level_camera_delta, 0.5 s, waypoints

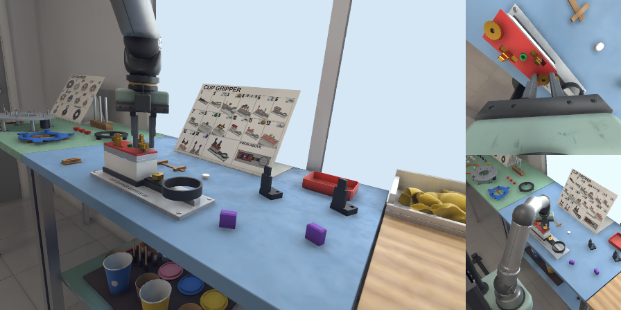R -201 135 584, 0 100 0, 96 0 29, 24. Base. Camera 246, 2 25 97, 100 -8 0

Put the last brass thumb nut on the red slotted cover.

R499501498500616501476 B500500500
